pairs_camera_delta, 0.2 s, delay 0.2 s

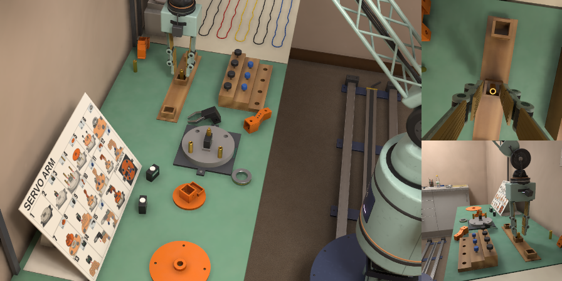R -102 -252 2056, -4 70 71, 98 18 -12, 38. Base. Camera 1339, 4 -71 -71

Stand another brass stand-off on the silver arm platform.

position x=+0 y=+0 z=+0 rotation rx=+0.0 ry=-0.4 rz=-0.3 grip=-38
